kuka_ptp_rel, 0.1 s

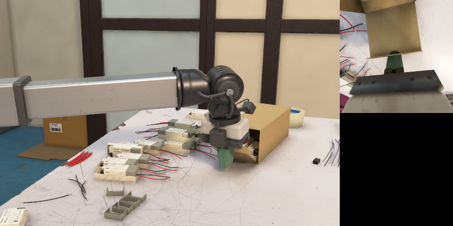R joints 21 93 255 280 8 -87 129, 970 -367 34, 15 9 -99, 50 -87 0, 0. Camera 457 -1039 368, 46 85 -26, 88 -48 0

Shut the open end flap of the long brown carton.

PTP_REL {A1 -0.49, A2 0.49, A3 4.1, A4 4.0, A5 -1.62, A6 -1.67, A7 0.57}
GRIP(0.3)
